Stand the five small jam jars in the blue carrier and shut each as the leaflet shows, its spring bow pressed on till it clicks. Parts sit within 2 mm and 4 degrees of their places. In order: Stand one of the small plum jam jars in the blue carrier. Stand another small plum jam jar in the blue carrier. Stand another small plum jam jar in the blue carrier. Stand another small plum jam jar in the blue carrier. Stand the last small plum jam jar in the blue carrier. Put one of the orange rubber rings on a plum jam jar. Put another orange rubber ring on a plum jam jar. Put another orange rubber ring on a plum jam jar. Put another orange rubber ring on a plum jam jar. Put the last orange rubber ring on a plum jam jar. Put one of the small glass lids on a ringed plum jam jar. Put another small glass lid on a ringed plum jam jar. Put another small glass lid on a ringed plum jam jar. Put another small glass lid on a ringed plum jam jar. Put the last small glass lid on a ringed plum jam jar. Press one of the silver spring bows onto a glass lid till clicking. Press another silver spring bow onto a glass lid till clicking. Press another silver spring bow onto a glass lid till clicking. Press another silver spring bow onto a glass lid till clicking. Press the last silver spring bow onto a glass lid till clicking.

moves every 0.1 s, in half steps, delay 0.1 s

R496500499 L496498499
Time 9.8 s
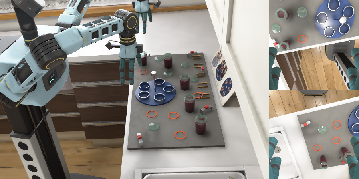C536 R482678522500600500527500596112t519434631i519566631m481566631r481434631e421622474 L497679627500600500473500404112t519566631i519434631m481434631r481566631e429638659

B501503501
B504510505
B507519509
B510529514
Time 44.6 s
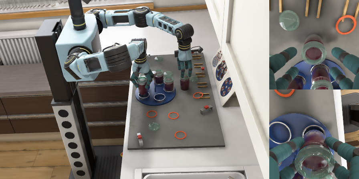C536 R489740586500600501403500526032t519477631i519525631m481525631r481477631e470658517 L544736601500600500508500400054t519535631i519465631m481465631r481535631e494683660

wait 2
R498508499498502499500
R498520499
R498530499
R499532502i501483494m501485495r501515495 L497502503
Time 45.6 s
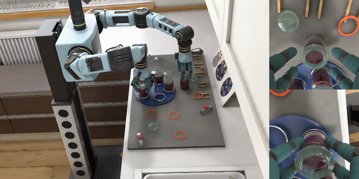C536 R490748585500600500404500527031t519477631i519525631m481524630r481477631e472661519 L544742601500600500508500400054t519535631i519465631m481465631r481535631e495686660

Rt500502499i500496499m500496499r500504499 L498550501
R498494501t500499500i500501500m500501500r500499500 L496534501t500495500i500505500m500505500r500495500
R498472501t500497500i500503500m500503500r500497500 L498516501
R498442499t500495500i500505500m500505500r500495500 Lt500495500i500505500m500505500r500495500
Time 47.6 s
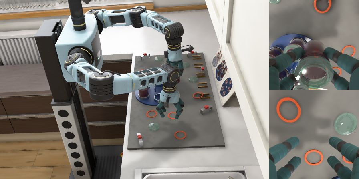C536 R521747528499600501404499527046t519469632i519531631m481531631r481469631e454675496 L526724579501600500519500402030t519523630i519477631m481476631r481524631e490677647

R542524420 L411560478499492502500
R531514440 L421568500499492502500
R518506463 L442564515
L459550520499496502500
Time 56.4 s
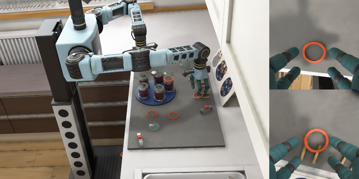C536 R559751580499600500475500597046t519469631i519531631m481531631r481470631e489684551 L490751647500600500508500400047t518532632i519469631m481469631r481531631e475690722

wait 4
R497498497
hold
hold
hold
R492502500500508494500
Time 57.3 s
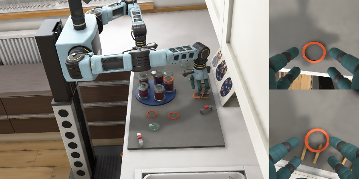C536 R559751580500600499475501597046t519469631i519531631m481531631r481470631e489684551 L490751647500600500508500400047t518532632i519469631m481469631r481531631e475690722

R489504501499514487500
R487506503500520484500
R487506503500520484500
R486508505500522484500
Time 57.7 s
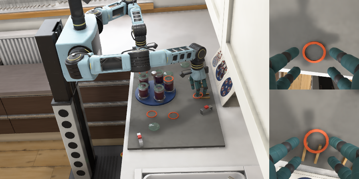C536 R558752580507600498483503599046t519469631i519531631m481531631r481470631e488681546 L490751647500600500508500400047t518532632i519469631m481469631r481531631e475690722

R488508505498522483500
R488508505498522483500
R489508503498520485500
R494514500499514489500
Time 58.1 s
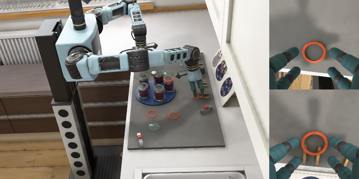C536 R557754581517598496497505600046t519469631i519531631m481531631r481470631e487678541 L490751647500600500508500400047t518532632i519469631m481469631r481531631e475690722

R498522499
R501522498
R501520498
hold
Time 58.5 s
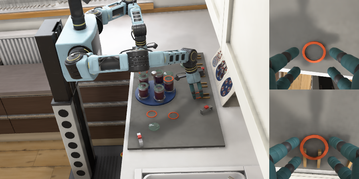C536 R557757581520598494502505600046t519469631i519531631m481531631r481470631e487678541 L490751647500600500508500400047t518532632i519469631m481469631r481531631e475690722

hold
hold
Rt500505500i500495500m500496500r500505500
hold
Rt500505500m500496500
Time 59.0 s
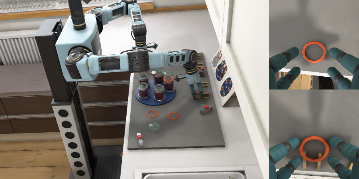C536 R557758581520598495502505600042t519472631i519530631m481529631r481472631e487679541 L490751647500600500508500400047t518532632i519469631m481469631r481531631e475690722

Rt500504500i500495500m500496500r500504500
Rt500504500i500495500m500496500r500504500
Rt500504500i500495500m500496500r500504500
Rt500504500i500495500m500496500r500504500
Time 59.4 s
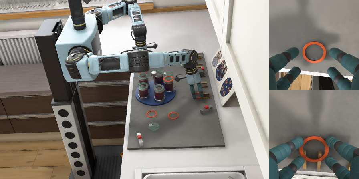C536 R557758581520598494502505600033t519477631i519525631m481525631r481476631e487679541 L490751647500600500508500400047t518532632i519469631m481469631r481531631e475690722

Rt500504500i500495500m500496500r500504500
R498500499t500504500i500495500m500496500r500504500
Rt500504500i500495500m500496500r500504500
Rt500504500i500495500m500496500r500505500
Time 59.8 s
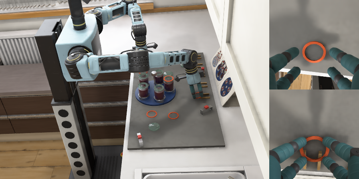C536 R557758581520598494502505600023t519481631i519520631m481521631r481480631e487679541 L490751647500600500508500400047t518532632i519469631m481469631r481531631e475690722

Rt500499500i500495500m500501500r500502500
Rt500502499i500496499m500497499r500503499
Rt500506498i500491497m500492498r500509497
Rm500491498
hold
R498492499
R498476499498498499500
R491452504499494504500
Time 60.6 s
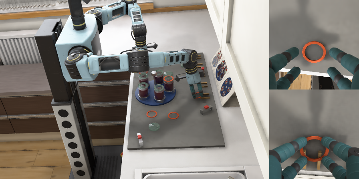C536 R557758581520598494502505600022t519482631i519519632m481521631r481480631e487679541 L490751647500600500508500400047t518532632i519469631m481469631r481531631e475690722

R478428513501488513500
R458416524503484519500
R442412538504480522500e493458504
R427420549504478522500
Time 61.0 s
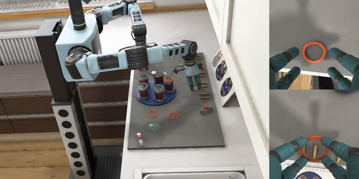C536 R553746584513599496494505600021t519482631i519519632m481521631r481480631e486674540 L490751647500600500508500400047t518532632i519469631m481469631r481531631e475690722

R417428554504478522500
R410438559505476520500
R404448563503476513500
R401458567502476507500
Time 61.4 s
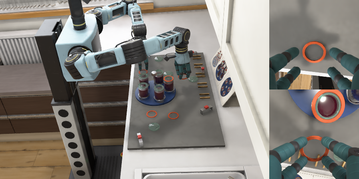C536 R538733594502600500480501598021t519482631i519519632m481521631r481481631e484667540 L490751647500600500508500400047t518532632i519469631m481469631r481531631e475690722

R397468567501478504500
R399480566499478502500
R402494563499480502500
R419510553501482502500
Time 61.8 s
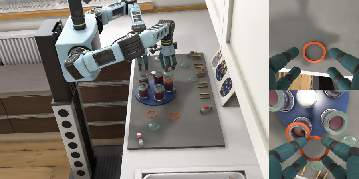C536 R521728605501600500467501594021t519482631i519519632m481521631r481480631e482661540 L490751647500600500508500400047t518532632i519469631m481469631r481531631e475690722

R438524539501486502500
R461524523501490502500
R481516509
R491506502
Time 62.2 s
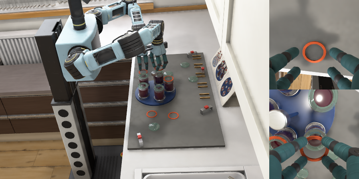C536 R511732612500600500459500591021t519482631i519519632m481521631r481480631e483660543 L490751647500600500508500400047t518532632i519469631m481469631r481531631e475690722

hold
hold
hold
R497512497 L496520499
R493526494 L496542499
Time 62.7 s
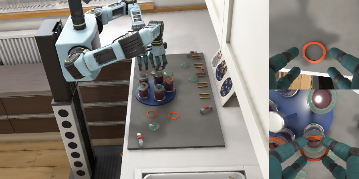C536 R511732612500600500459500591021t519482631i519519632m481521631r481480631e483660543 L490751647500600500508500400047t518532632i519469631m481469631r481531631e475690722

R493530494 L496548499
R497524497 L499540498
L498522499
R496506499
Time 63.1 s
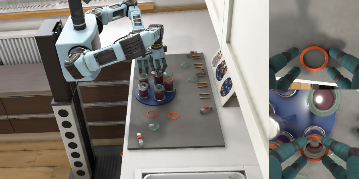C536 R511737612500600500459500591021t519482631i519519632m481521631r481480631e483662543 L490759647500600500508500400047t518532632i519469631m481469631r481531631e475694721

hold
Lt500494499i500505500m500505500r500495500
hold
Lt500495500i500505500m500505500r500495500
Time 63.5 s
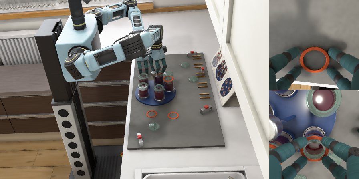C536 R510738612500600500459500591021t519482631i519519632m481521631r481480631e483662543 L490760648500600500508500400039t518527631i519472631m481472631r481528631e475694721

Lt500496500i500505500m500505500r500495500
Lt500496500i500505500m500505500r500495500
Lt500495500i500505500m500505500r500495500
Lt500495500i500505500m500505500r500495500
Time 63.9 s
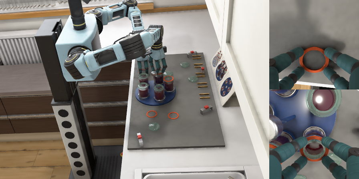C536 R510738612500600500459500591021t519482631i519519632m481521631r481480631e483662543 L490760648500600500508500400030t518523631i519476631m481476631r481524631e475694721

Lt500495500i500505500m500505500r500495500
Lt500495500i500505500m500505500r500495500
Lt501500500i500505500m500501500r500499500
Ri500491497m500492497 Lt500498499i500502499m500503499r500497499
Rt500502499i500495498m500496498r500505498 Lt500495498i500507497m500508497r500492497
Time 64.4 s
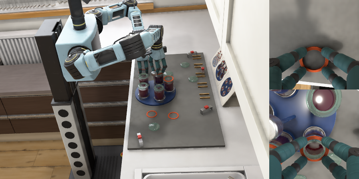C536 R510738612500600500459500591021t519482631i519519632m481521631r481480631e483662543 L490759647500600500508500400021t519519631i519481631m481479632r481521632e475694721

Rt500494500i500503499m500503499r500497499 Lt500494498i500508497m500510497r500490497
Rt500490500i500509500m500508500r500491500
Rt500490500i500511500m500509500r500490500
Ri500507500m500506500r500493500
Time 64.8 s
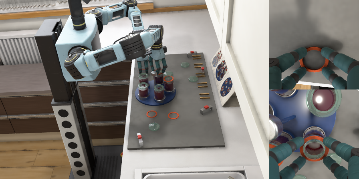C536 R510738612500600500459500591033t519475631i519524631m481525631r481476631e483662543 L490759647500600500508500400021t519518631i519481631m481479631r481521631e475694721

Rr500497500
hold
R499496498500498500500
R501480498500496500500
R506462493500494500500
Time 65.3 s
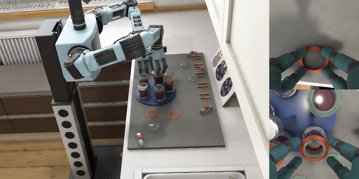C536 R510737612500600500458500591041t519471631i519529631m481529631r481471631e483662543 L490759647500600500508500400021t519518631i519481631m481479631r481521631e475694721

R517444474500486500500
R531440448500480500500t500498500i500502500m500502500r500498500 L499498498
R543450418500474500500 L497486495
R546470398500472500500i500502500 L499468489
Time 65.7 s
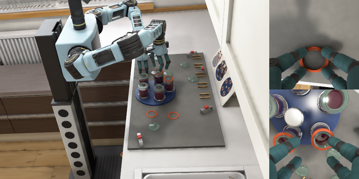C536 R514728606500600500450500587043t519470631i519529631m481530631r481470631e482660539 L490759648500600500508500400021t519518631i519481631m481479631r481521631e475694721

R545490386498470499500 L499450473
R542506381498470499500 L500436454
R539520380498468499500e474518435 L501428436e548468445
R532530380498468499500 L500426423
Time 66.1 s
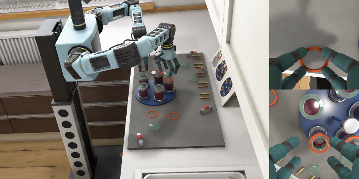C536 R523726587500600501435499576045t519469631i519531631m481531631r481469631e478662527 L490750642500600500508500400020t519518631i519481631m481479631r481521631e478691719

R525538383499470498500 L500428415
R519546385498470499500 L499430413
R509556389498470499500 L499434411
R501564395498470499500 L498438406
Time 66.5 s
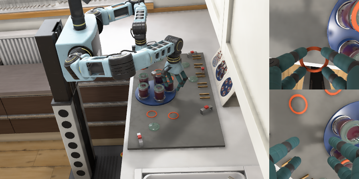C536 R528734566500600501422499563045t519469631i519531631m481531631r481469631e473667515 L491738628500600501508500400020t519518631i519481631m481479631r481521631e487685705

R488570408498472499500 L498452406
R477572423498474499500 L499468413
R473562447499478498500 L500492432
R473548468498484499500 L500510454
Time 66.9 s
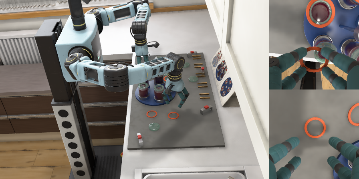C536 R526746550500600500412500548045t519469631i519531631m481531631r481469631e467673506 L491730611500600501508501400020t519518631i519481631m481479631r481521631e494681689

R481528487500490500500 L500514477
hold
R496502501
hold
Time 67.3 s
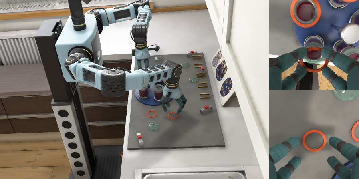C536 R523751547500600500410500543045t519469631i519531631m481531631r481469631e464676503 L491732607500600500508500400020t519518631i519481631m481479631r481521631e495681683

L498500501
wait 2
R499498504 L497500503
L497500505
R499498504
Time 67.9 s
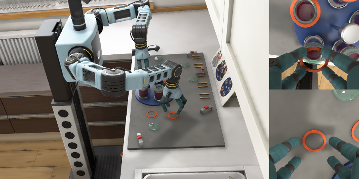C536 R523751547500600500410500543045t519469631i519531631m481531631r481469631e464676503 L491732607500600500508500400020t519518631i519481631m481479631r481521631e495681683

R499498504
hold
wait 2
R496520501 L498514501
R496542501 L498528501
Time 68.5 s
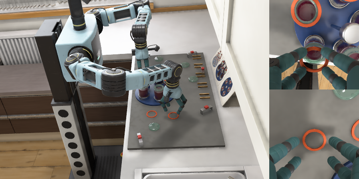C536 R524751547500600500410500543045t519469631i519531631m481531631r481469631e464677503 L491732607500600500508500400020t519518631i519481631m481479631r481521631e495682683

R496550501498500499500 L498532501
R498540501e509506506 L499524502
R498522501
R498508501
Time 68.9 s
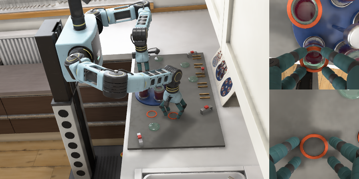C536 R523759547500600500410500543045t519469631i519531631m481531631r481469631e465679504 L491737607500600500508500400020t519518631i519481631m481479631r481521631e495684683

hold
Rt500505500i500495500m500496500r500505500
hold
Rt500505500m500496500r500505500 L498500501
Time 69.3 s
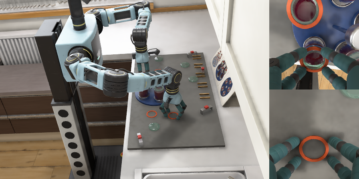C536 R523760547500600500410500543044t519470631i519530631m481530631r481470631e466678504 L491737607500600500508500400020t519518631i519481631m481479631r481521631e495684683

Rt500505500i500495500m500496500r500505500
Rt500505500i500495500m500496500r500505500
Rt500504500i500495500m500496500r500505500
Rt500504500i500495500m500496500r500505500
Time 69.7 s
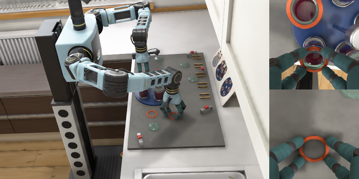C536 R523760547500600500410500543032t519477631i519525631m481525631r481476631e466678504 L491737607500600500508500400020t519518631i519481631m481479631r481521631e495684683

Rt500504500i500495500m500496500r500505500
Rt500505500i500495500m500496500r500505500 Lm500509497
Rt500505500i500495500m500495500r500505500 Lt499499499i500504498m500505498r500494498
Rt499500500i500494500r500506500 Lt499506500i500496500m500498499r500502499
Ri500494500m500495500r500506500 Lt499511501i500490501m500493500r500507500
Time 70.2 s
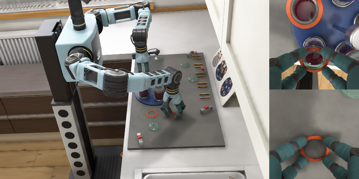C536 R523759547500600500410500543024t519481632i519521632m481522631r481481631e466678504 L491737607500600500508500400020t519518631i519481631m481479631r481521631e495684683

Rt500502499i500498499m500499499r500502499 Li500489501m500492500r500508500
Rt500506498i500493497m500494498r500508497 Lt500506500
Rt500508498i500490496m500491497r500511496 Li500497500r500503500
hold
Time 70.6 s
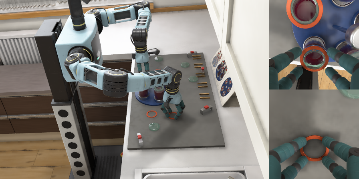C536 R523759547500600500410500543024t519481631i519520632m481521631r481481632e466678504 L491737607500600500508500400040t518528631i519472631m481472631r481528631e495684683

L499496502
L501482504
L503470513
L511472542
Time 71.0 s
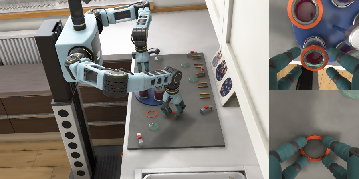C536 R523759547500600500410500543023t519481631i519520632m481521631r481481632e466678504 L492735608500600500508500400042t518529631i519471631m481471631r481529631e495683684

R498500501 L520484572t500503500i500497500m500497500r500503500
R498484501 L530504597
R497464505 L533520608
R492436514 L534530613e456510602
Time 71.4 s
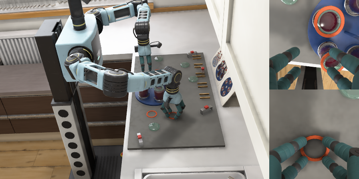C536 R523758547500600500410500543023t519481631i519520632m481521631r481481632e466678504 L495734620500600500508500400046t518532631i519469631m481469631r481531631e492683694

R486416527e492470500 L532534612i500499500
R475408547 L532536610
R468408566 L532536610
R461420583 L534538611
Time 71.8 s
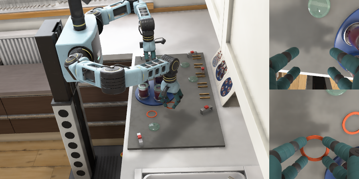C536 R521744552501600500410501543023t519481631i519520632m481521631r481481632e464674503 L502740639500600499508499400047t518532631i519468631m481468631r481531631e484685711

R456430594 L534536611
R455448598 L534534611
R454464593 L532532610
R460484578 L532528606
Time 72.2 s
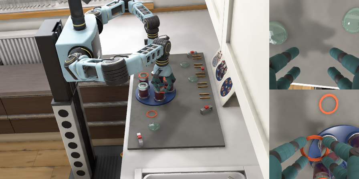C536 R514733569501600499410501543023t519481631i519520632m481521631r481481632e466668508 L508747659500600499508499400047t518532631i519468631m481468631r481531631e472688724

R470500558e523486531 L530522597
R482506535 L524514579
L519508559
L510502534
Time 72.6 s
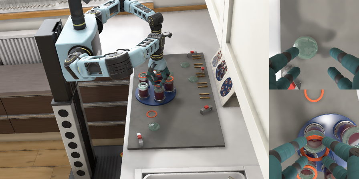C536 R509732578500600499410501543023t519481631i519520632m481521631r481481632e470665513 L513750675500600500508500400047t518532631i519468631m481468631r481531631e463689731

hold
L499498502
L499498498500500500500
hold
hold
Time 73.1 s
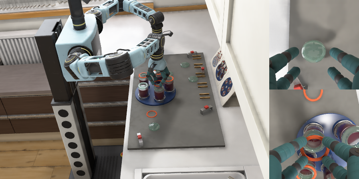C536 R509732578500600499410500543023t519481631i519520632m481521631r481481632e471665514 L514751678500600500508500400047t518532631i519468631m481468631r481531631e461689733

hold
hold
R497498497
R497500495 L497498497
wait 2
L499498498
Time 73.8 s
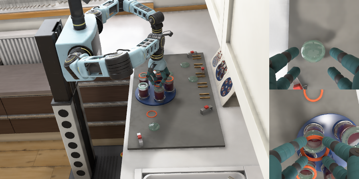C536 R509732578500600499410500543023t519481631i519520632m481521631r481481632e470665513 L514751678500600500508500400047t518532631i519468631m481468631r481531631e461689733

hold
hold
R499512498
R499526498
R499530498
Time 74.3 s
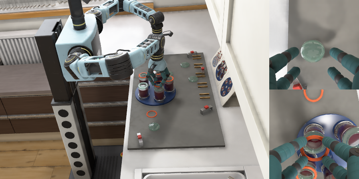C536 R509734578500600499410500543023t519481631i519520632m481521631r481481632e470665513 L514750678500600500508500400047t518532631i519468631m481468631r481531631e461689732

R499524498
hold
R496504499
Rt500503499i500494498m500495499r500505498
